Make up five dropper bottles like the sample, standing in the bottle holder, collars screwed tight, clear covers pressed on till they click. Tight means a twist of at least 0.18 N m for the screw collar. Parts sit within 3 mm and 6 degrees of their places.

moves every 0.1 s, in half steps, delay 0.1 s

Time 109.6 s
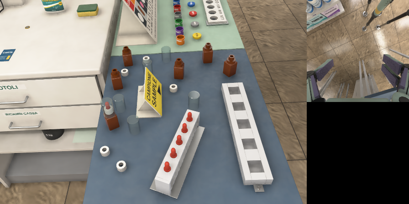C546 R705624455500600500457500410120e633605421

hold
B503499502
B509496506
B518493512
B528490519
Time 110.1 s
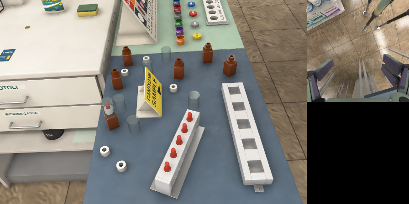C546 R704624456500600500458500409120e632605421

B537487525
B545484530
B551482534
B556480537
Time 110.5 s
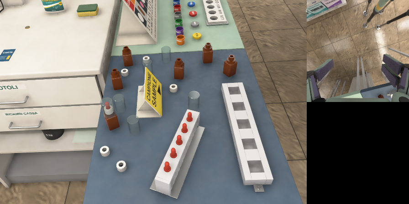C546 R681624465500600500466500406120e616605423

B560479540
B563478542
B564478543
B564478543
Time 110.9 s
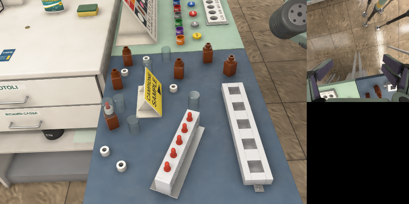C546 R647624474500600500478500403120e588605425

B563479542
B559480540
B555481537
B550482534
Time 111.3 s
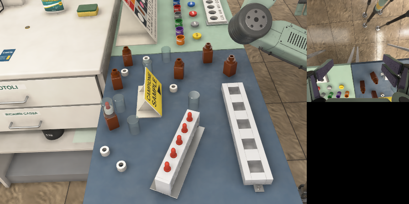C546 R612624478500600500490500400120e559605423

B542485528
B535487524
B526490518
B517493512
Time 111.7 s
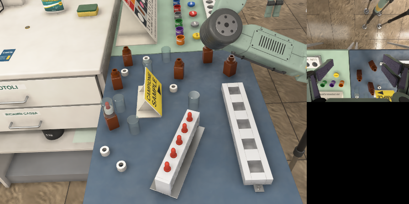C546 R588624479500600500498500400120e539605419

B508497505
hold
hold
hold
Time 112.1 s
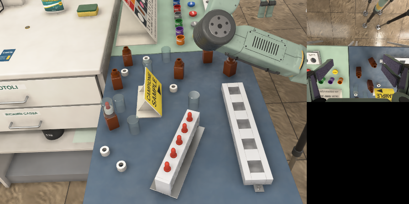C546 R584624479500600500500500400120e534605417

hold
R492506493500494500495e502490472
R482514482500488500485e503478443
R471518472500482500500e509472418
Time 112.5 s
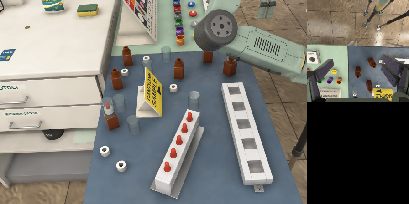C546 R583625478500600500503500400118e534604415

R461520466500476500477e509482413
R456528459500470500500
R452532457500466500481
R450534453500466500500
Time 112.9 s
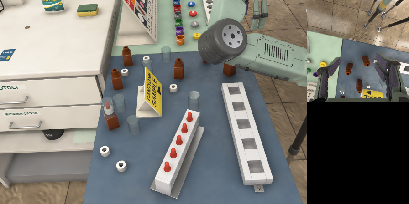C546 R574630470500600500523500403091e535602398

R449530451500466500482e512514416
R453528454500468500500e518508420
R460528459500472500492e517512434
R469522468500480500500e522500445
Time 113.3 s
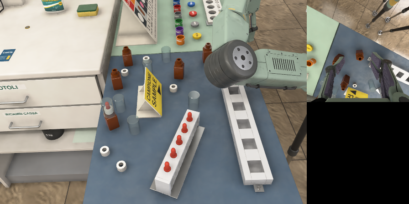C546 R564637460500600501546500411070e538606380

R477514476498486501500e526482454
R489506487498492501500e519482475
R496502495
hold
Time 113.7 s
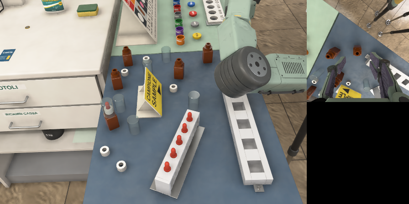C546 R560640455500600500554500416066e542604371

hold
R500508500500500500497
R498522501500500500492
R498536501
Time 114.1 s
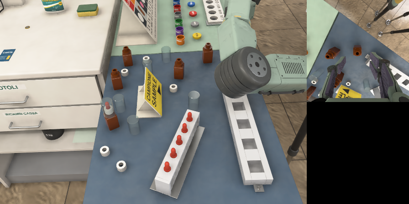C546 R560641455500600500554500416064e542604371

R498544501500500500492
R497552504
R497556504500500500495
R499554503
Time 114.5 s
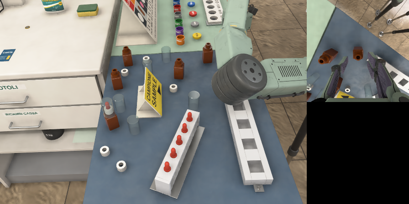C546 R559652456500600500554500416052e541609370

R502552499
R501538497
R500526500
R500512500
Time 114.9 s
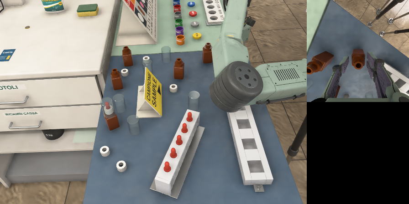C546 R559661456500600500554500416050e539614369

R500504500501500502503
hold
hold
R500500500500500500495
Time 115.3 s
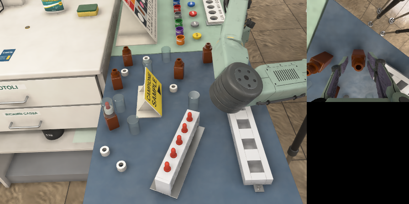C546 R559663456499600500554500416053e539614369

hold
hold
R500500500500500500477
hold
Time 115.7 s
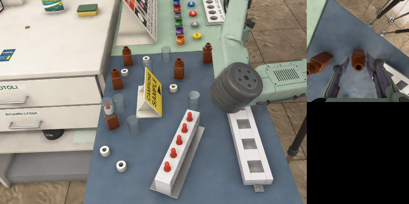C546 R559663456499600500554500416047e539614369

hold
hold
hold
hold
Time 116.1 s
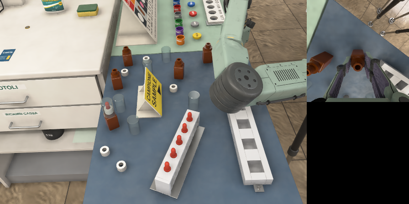C546 R559663456499600500554500416035e539614369

hold
hold
hold
hold
R498484501
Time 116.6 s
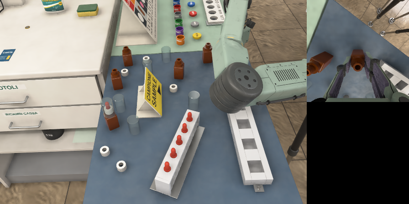C546 R559663456499600500554500416035e539614369

R497466499
R500446496
R502436486499496498500
R501444457499488498500
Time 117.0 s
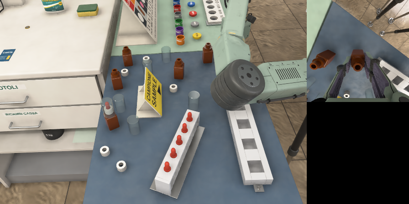C546 R559656456499600500554501416035e540611369

R500462427500480500500
R496480411500476500500e565494406
R495494409499474498500e582490400
R498500405497474499500e588502403
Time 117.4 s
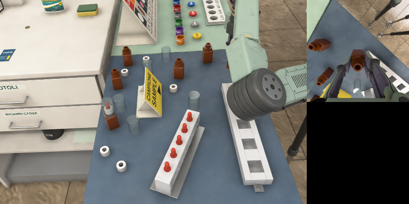C546 R559647445499600501563501422035e550609355

R500502404498474501500e603500410
R495502404499474498500e609502418
R494500405499474498500e618498427
R494500405498474501500e627490440
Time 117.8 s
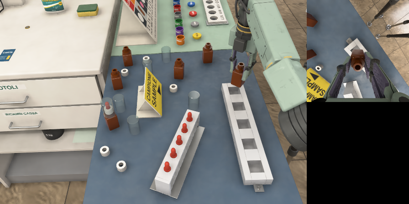C546 R559647421500600501578501438035e572610335

R495502404498474501500e627494451
R497502403497474499500e625498463
R495504400497474499500e625498474
R494504402498474501500e624490488
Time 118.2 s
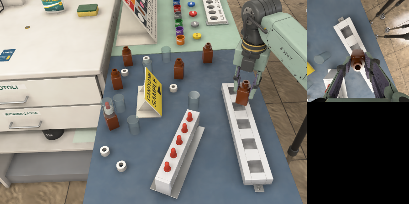C546 R558647400500600501589500455035e600610324

R494502401498474501500e606498495
R495498400500474500500e595498502
R494496401500474500500e585490510
R496498402498474501500e569498509
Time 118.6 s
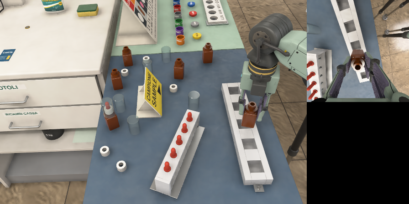C546 R557647378500600501596500473035e624610322

R499500407496474502500e552506506
R498504414497476499500e550488516
R497510426497480499500e540480518
R497520453498486501500e524496508
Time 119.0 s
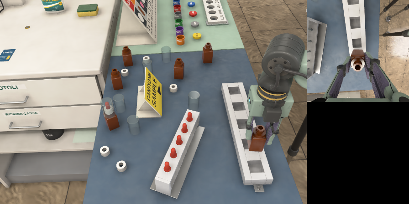C546 R557648358500600501600500492035e638609325

R497526477
R498518492
hold
R501500502
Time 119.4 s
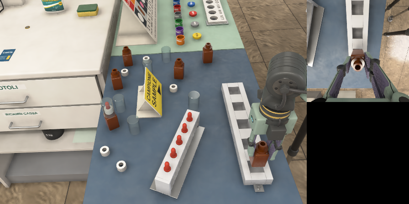C546 R557652351500600500600500498035e641609325

hold
hold
R497502499500498500500
R496506497
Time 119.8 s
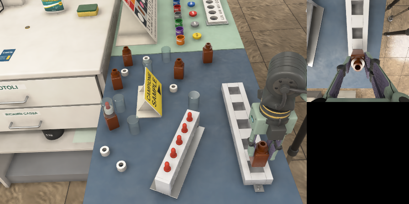C546 R557652351500600500600500498035e641609325

R498510496
R498514496
R498514496
R499510498
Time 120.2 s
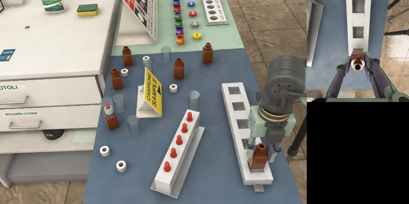C546 R556654350500600500600500499035e641610325

hold
hold
R500500500
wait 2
R503502501
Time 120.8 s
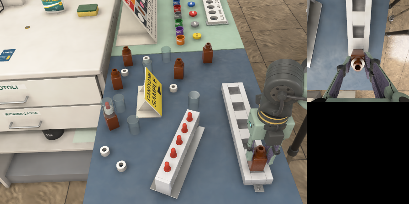C546 R556655350500600500600500499035e641611325

R503504501
R503506501
R500508500
R500510500
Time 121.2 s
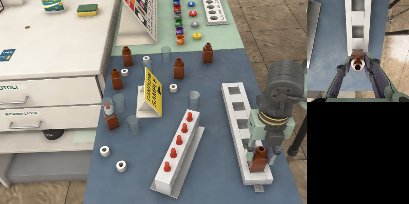C546 R556656350500600500600500499035e642612325

R502510499
R502508499
R500504500
hold
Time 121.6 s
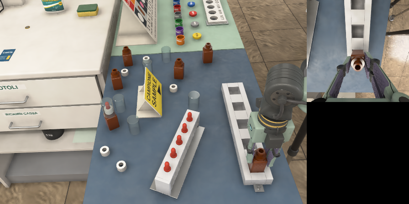C546 R557658350499600500600501499035e642613325

R500502500
hold
hold
R500502500
R500504500
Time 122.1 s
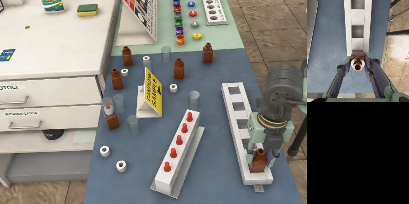C546 R557659350500600500600500499035e642613325

R502508499
R502510499
R500512500
R500512500
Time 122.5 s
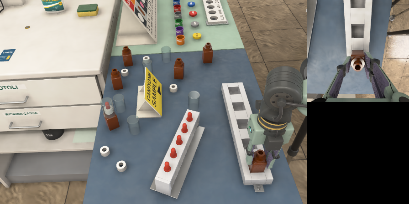C546 R557660350499600500600501499035e642614324

R500510500
hold
R500508500
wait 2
R502508499500500500517
